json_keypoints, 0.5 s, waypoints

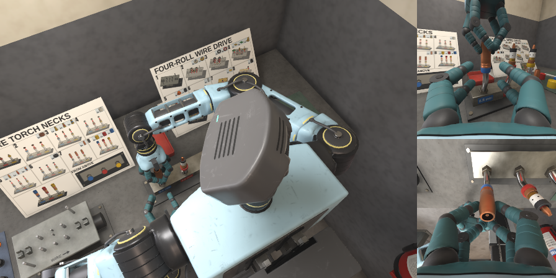R 339 126 173, -25 0 -97, 1 -100 0, 19, tips 18 -16 130, 19 19 130, -19 7 130, -19 -3 131. L 289 151 120, 90 -38 22, -39 -92 0, 42, tips 19 29 131, 19 -30 132, -19 -29 131, -19 29 131. Base. Camera -88 165 1079, 45 -23 -86, -49 -87 -2
{"right": {"points": [369.0, 126.5, 288.7, 338.4, 145.7, 172.6, 338.7, 106.9, 172.6], "thumb": [18.4, -16.0, 129.8], "index": [18.6, 19.0, 130.0], "middle": [-18.6, 6.6, 130.1], "ring": [-18.6, -2.7, 130.5]}, "left": {"points": [181.6, 196.9, 93.4, 277.3, 122.6, 119.7, 301.5, 179.9, 119.7], "thumb": [18.6, 28.8, 131.1], "index": [18.6, -29.6, 131.5], "middle": [-18.6, -28.6, 131.4], "ring": [-18.6, 28.9, 131.1]}, "base": [0.0, 0.0, 0.000]}

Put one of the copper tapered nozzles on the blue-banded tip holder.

{"right": {"points": [370.7, 126.7, 291.9, 339.4, 138.3, 176.0, 339.5, 113.7, 176.1], "thumb": [18.7, 8.8, 117.7], "index": [17.6, -20.6, 105.2], "middle": [-18.6, -28.6, 102.8], "ring": [-18.6, 32.7, 101.1]}, "left": {"points": [182.2, 197.2, 93.3, 278.0, 123.1, 119.6, 302.1, 180.1, 119.5], "index": [18.6, -29.2, 131.5], "middle": [-18.6, -28.4, 131.1], "ring": [-18.6, 29.2, 131.1]}, "base": [0.0, 0.1, 0.000]}
